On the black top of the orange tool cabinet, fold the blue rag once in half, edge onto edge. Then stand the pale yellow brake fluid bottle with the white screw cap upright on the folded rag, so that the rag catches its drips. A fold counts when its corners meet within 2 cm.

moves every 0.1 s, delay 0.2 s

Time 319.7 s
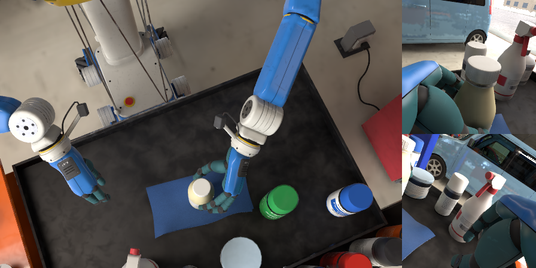C574 R450737283530595487540475412013t515527625i515567625m506543574e344688328 L504743283426564480474500597053t514484624i521416628m503416626e559691393

L501497503
hold
hold
hold
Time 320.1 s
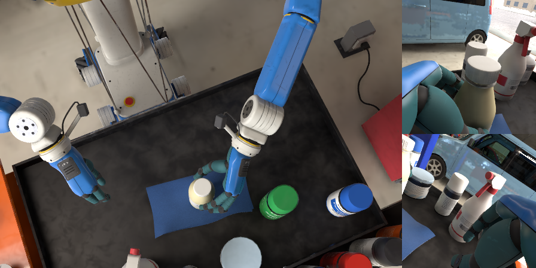C574 R450737283530595487540475412013t515527625i515567625m506543574e344688328 L504743283426564480474500597053t514484624i521416628m503416626e559691393

Lt502478495i499502500
L500498502
L500500502
L500501502
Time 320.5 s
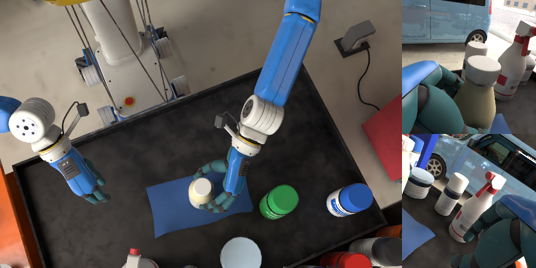C574 R450737283530595487540475412013t515527625i515567625m506543574e344688328 L504743283426564480474500597053t514484624i520416628m503416626e559691393

L500501501
L500501501
L499502502
L499503503
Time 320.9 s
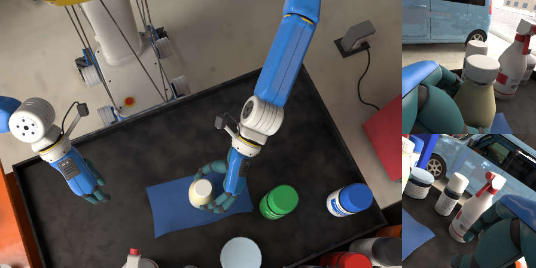C574 R450737283530595487540475412013t515527625i515567625m506543574e344688328 L505744283426564480474500597053t516484624i520415627m503416626e558692393

L500497502t498478496
hold
hold
hold
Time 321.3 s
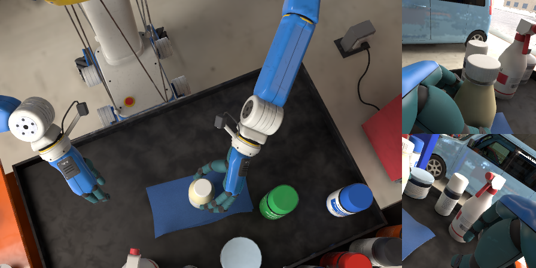C574 R450737283530595487540475412013t515527625i515567625m506543574e344688328 L505744283426564480474500597053t516484624i520415627m504416626e558692393

hold
hold
L499499502t499488498i500501500m501511498
Lt500499500i500501500m500501500
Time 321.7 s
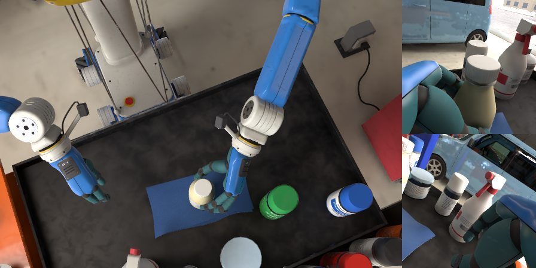C574 R450737283530595487540475412013t515527625i515567625m506543574e344688328 L505744283426564480474500597053t515484624i520415627m504416626e558692393

Lt500502500i500498500m500498500
Lt500503500i500496501m500496500
Lt500513500i500490500m500491500
Lt500520499i501486498m500488500
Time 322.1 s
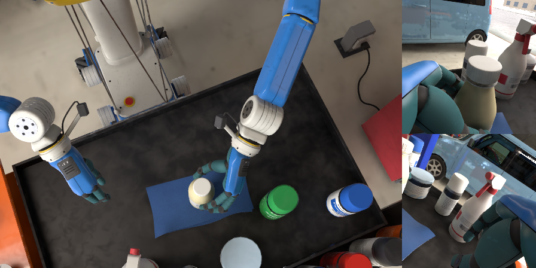C574 R450737283530595487540475412013t515527625i515567625m506543574e344688328 L504744283426564480474500597057t515486624i520414628m504415626e558692393

Lt501520498i501488497m500491499
Lt500508499i501494498m501496499
Lt500499500i501501499
Lt500496501i500503499
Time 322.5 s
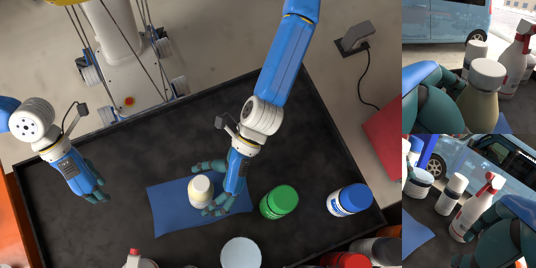C574 R450737283530595487540475412013t515527625i515567625m506543574e344688328 L505744283426564480474500597089t515506624i521401626m504403625e558692393

hold
hold
hold
hold
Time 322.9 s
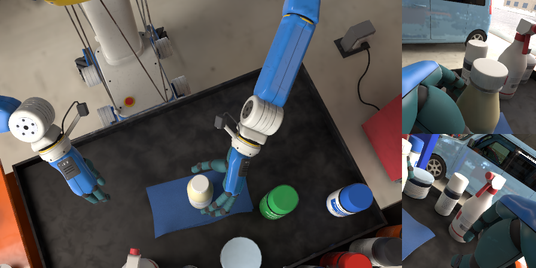C574 R450737283530595487540475412013t515527625i515567625m506543574e344688328 L505744283426564480474500597084t515503624i521405626m504403625e558692393

hold
L506492503
L514486505
L520481507
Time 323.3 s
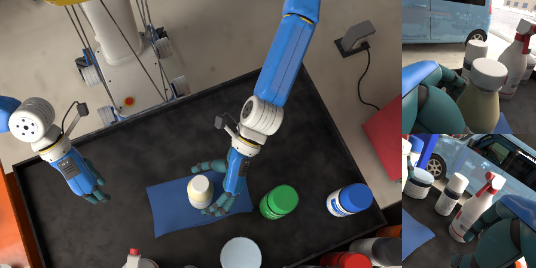C574 R450737283530595487540475412013t515527625i515567625m506543574e344688328 L505744283426564480474500597084t515503624i521404625m504403625e558692393

L522479508
L523476509
L523473511500501500500
L520467516
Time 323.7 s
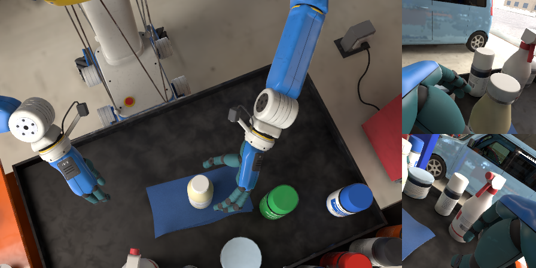C574 R450737283530595487540475412013t515527625i515567625m506543574e344688328 L512737285426564480474500596084t515503624i521404625m504403625e561691397

L517461521
L514456524e513475522
L513457525e512473524
L510464520
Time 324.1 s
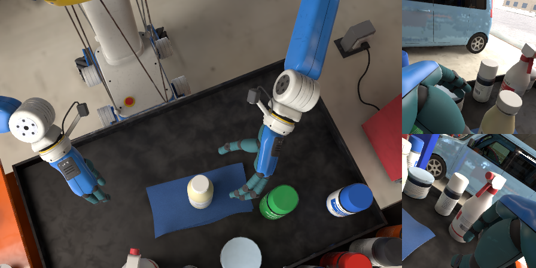C574 R450737283530595487540475412013t515527625i515567625m506543574e344688328 L520725291426565480474500597084t515503624i521404625m504403625e566686404

L506475515
L503485508
hold
hold
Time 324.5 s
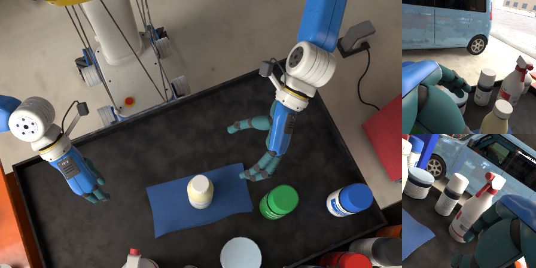C574 R450737283530595487540475412013t515527625i515567625m506543574e343689328 L524712298426564480474500597084t515503624i521404625m504403625e570677413

hold
hold
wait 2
L499499500
hold
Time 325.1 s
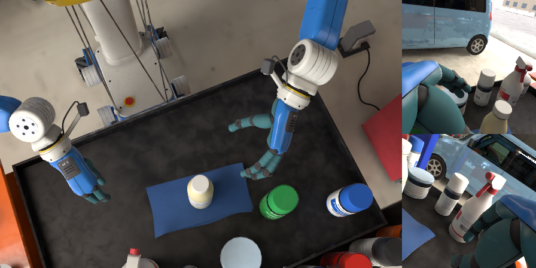C574 R450737283530595487540475412013t515527625i515567625m506543574e344689328 L524712299426564481475500597084t515503624i521404625m504403625e570676414

hold
hold
hold
hold
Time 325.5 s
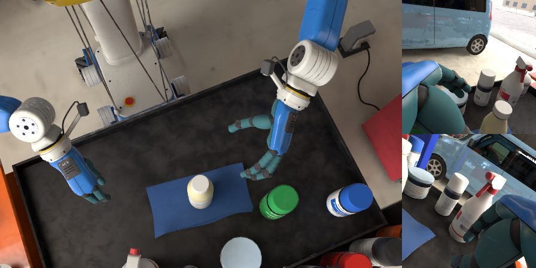C574 R450737283530595487540475412013t515527625i515567625m506543574e344689328 L524712298426564481475500597084t515503624i521404625m504403625e570676413

hold
hold
hold
hold
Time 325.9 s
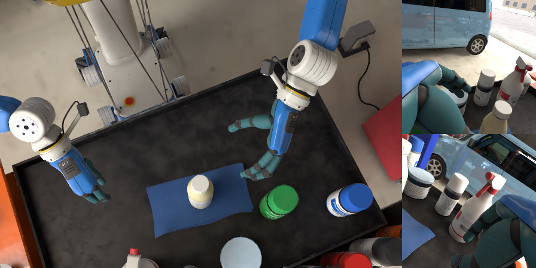C574 R450737283530595487540475412013t515527625i515567625m506543574e344689328 L524712298426564481475500597084t515503624i521404625m504403625e570676413

hold
hold
hold
hold
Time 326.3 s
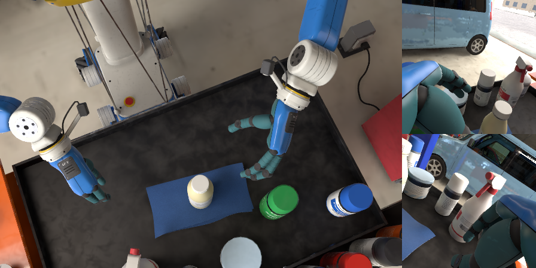C574 R450737283530595487540475412013t515527625i515567625m506543574e344689328 L524712298426564481475500597084t515503624i521404625m504403625e570676413

done
